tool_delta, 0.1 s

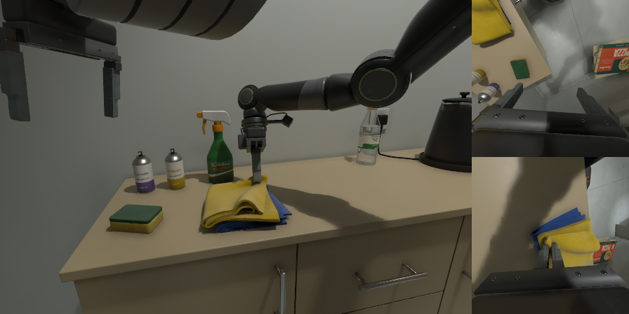R 45 225 558, 0 92 -40, -3 -40 -92, 6. L -225 20 325, -15 99 -4, -37 -9 -92, 110. Camera 286, -1 29 96, 100 4 0

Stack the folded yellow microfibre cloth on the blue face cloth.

R502498501499500499501 L500500500
